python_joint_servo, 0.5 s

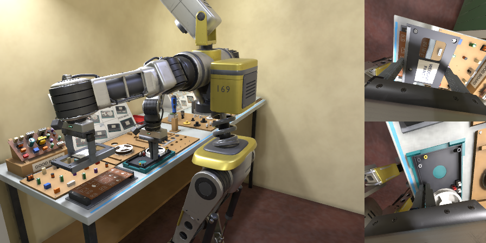R joints 80 -5 -112 106 -106 73 26, 236 81 837, 0 0 -100, 100 -1 0, 4. L joints 62 85 -73 124 82 -83 -51, 326 353 931, 0 0 -100, 100 0 0, 101. Torso joints 440. Base. Camera -421 881 1304, 52 -80 -30, -84 -54 -2
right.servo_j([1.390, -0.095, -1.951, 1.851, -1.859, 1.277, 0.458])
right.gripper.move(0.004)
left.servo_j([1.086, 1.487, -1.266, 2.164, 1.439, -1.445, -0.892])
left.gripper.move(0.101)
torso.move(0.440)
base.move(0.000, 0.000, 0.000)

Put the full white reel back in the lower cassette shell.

right.servo_j([1.402, -0.093, -1.939, 1.869, -1.848, 1.287, 0.467])
right.gripper.move(0.015)
left.gripper.move(0.095)
